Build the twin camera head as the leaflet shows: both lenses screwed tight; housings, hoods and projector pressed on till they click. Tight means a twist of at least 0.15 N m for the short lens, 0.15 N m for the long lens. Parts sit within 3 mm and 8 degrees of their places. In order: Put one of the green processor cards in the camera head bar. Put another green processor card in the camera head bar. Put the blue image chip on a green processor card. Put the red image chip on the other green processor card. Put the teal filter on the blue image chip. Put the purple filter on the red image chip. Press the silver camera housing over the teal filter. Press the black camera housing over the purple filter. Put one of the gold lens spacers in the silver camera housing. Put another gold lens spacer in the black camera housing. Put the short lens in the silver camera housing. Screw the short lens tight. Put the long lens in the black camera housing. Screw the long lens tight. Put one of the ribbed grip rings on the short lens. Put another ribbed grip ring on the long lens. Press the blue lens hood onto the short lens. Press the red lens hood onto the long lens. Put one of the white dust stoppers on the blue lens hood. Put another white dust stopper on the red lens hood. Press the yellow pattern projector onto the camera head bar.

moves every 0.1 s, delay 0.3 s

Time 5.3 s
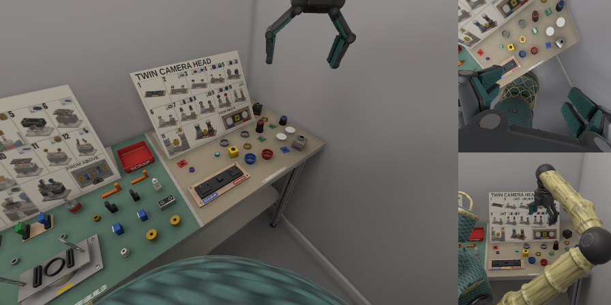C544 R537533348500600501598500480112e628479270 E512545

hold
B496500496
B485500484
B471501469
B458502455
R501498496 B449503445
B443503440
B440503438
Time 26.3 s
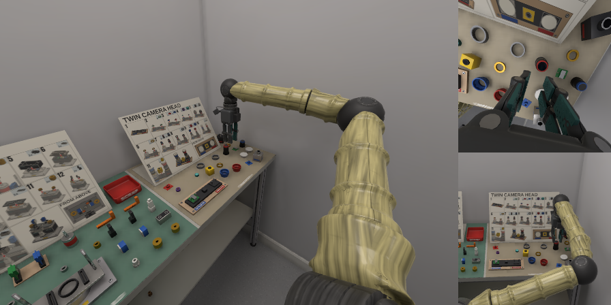C531 R500599447500600499559501581027e597546378 E459531

R505519516e497507503
R501513506e500508502
R500505501e502504500
R499500499
hold
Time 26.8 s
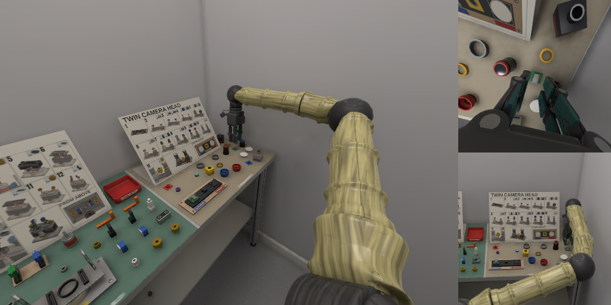C531 R507609465500600499559501581027e592548381 E459531

hold
hold
hold
hold
hold
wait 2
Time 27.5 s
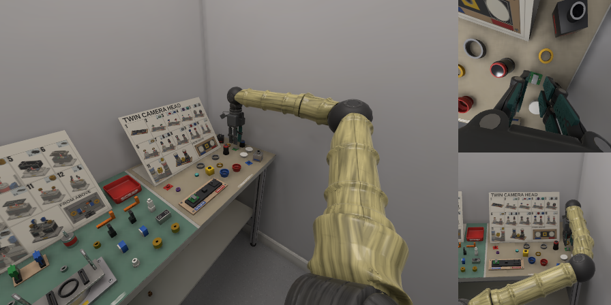C531 R507610465500600500559500581027e592549382 E459531

hold
R499498499
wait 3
R500505499
R500510499
R501516500
R500518500
R500516500
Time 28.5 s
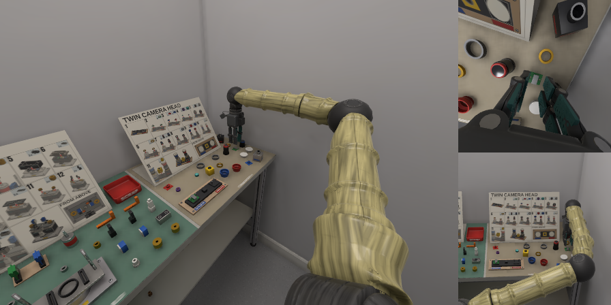C531 R507610465500600500559500581027e592549382 E459531

R500512499
R500508499
R499504499
hold
hold
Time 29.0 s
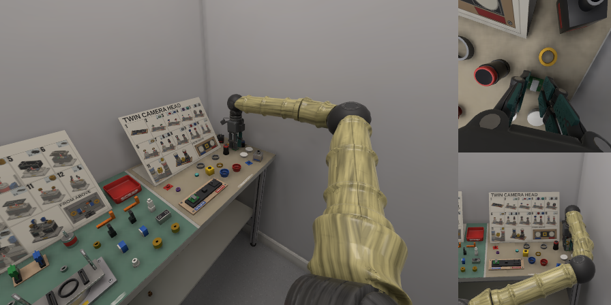C531 R508619465500600500559500581027e593551382 E459531

R500499499500500500480
hold
hold
hold
R499498500
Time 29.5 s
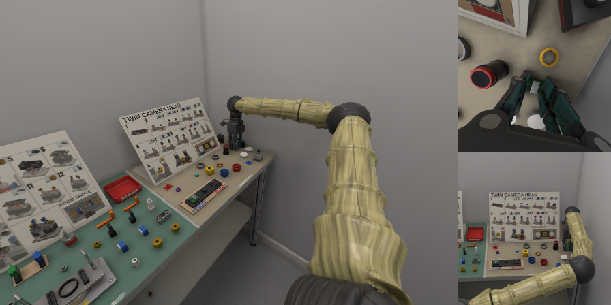C531 R508621465500600500559500581027e593551382 E459531

R499490500500500500495
R499479498
R498465493e504494496
R496457486
R491461472
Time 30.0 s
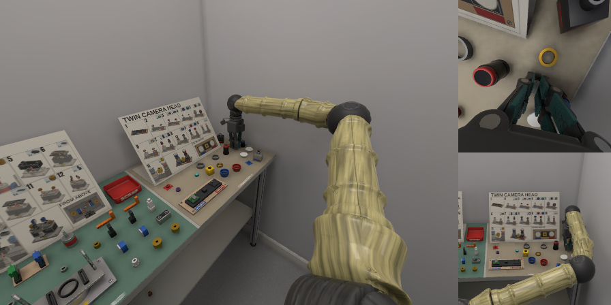C531 R508619465500600500559500581012e592551382 E459531

R487469459
R485479450
R484488446e516504492
R484495446e514507494
R484500446499501500500
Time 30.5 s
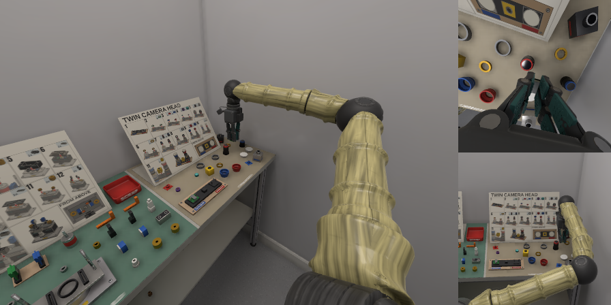C531 R504601454500600501559499581012e597547378 E459531

R483502445
R483504444
R483506445
R484509446e502502499
R484512447e498501501
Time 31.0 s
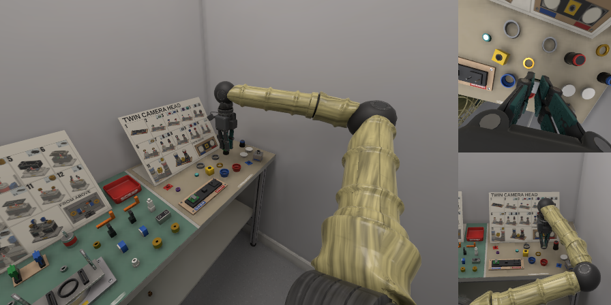C531 R496598425500600501559499580012e604548375 E459531

R484513449499501500500e498498501
R486513456e496498502
R489513465
R493513478
R496512488
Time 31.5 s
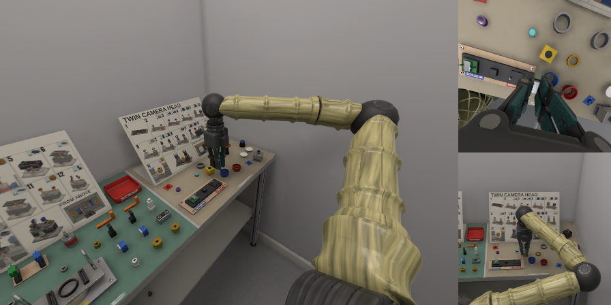C531 R487603395500600501560499580012e605547375 E459531

R498508495
hold
hold
R500499499
hold
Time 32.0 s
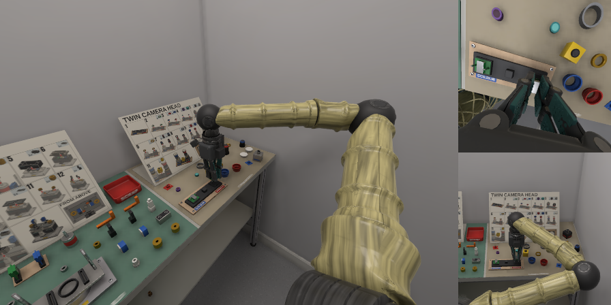C531 R484609386500600500560500580012e603547375 E459531

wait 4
R499500500
R499502500
R499503499
R499504499
R500504499
R500504500
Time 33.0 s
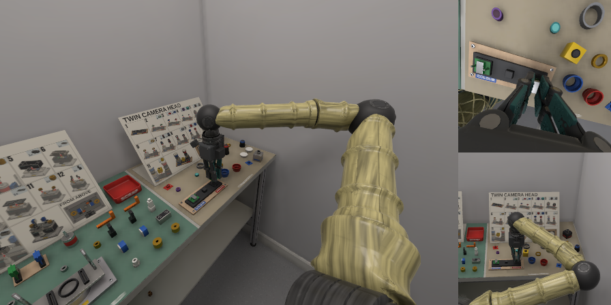C531 R484609386500600500560500580012e603547375 E459531

R500504500
R499504499
R499505499
R500505500
R500504500
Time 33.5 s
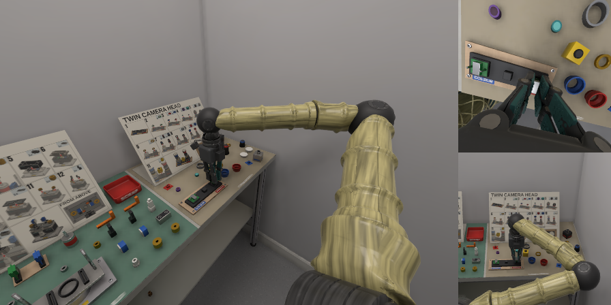C531 R484612386500600500560500580012e603548376 E459531

R500504499
R500503499
hold
hold
hold
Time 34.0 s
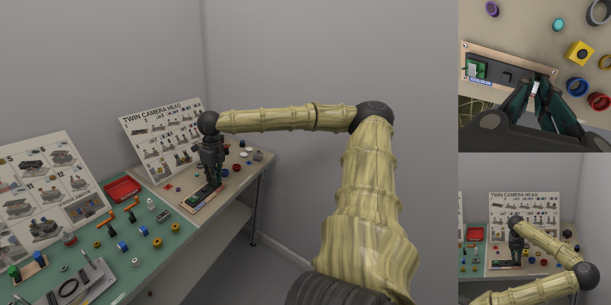C531 R484614386500600500560500580012e603548376 E459531

hold
R499500500500500500510
R499500500500500500508
hold
hold
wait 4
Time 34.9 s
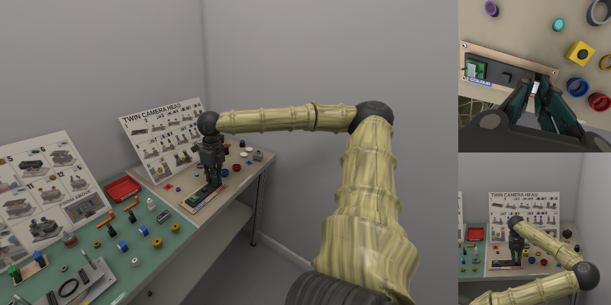C531 R484614386500600500560500580012e603548376 E459531

R500495499
R500486499
R500477500500500500505
R500470500500499500500
R506472507500497500500e504500497
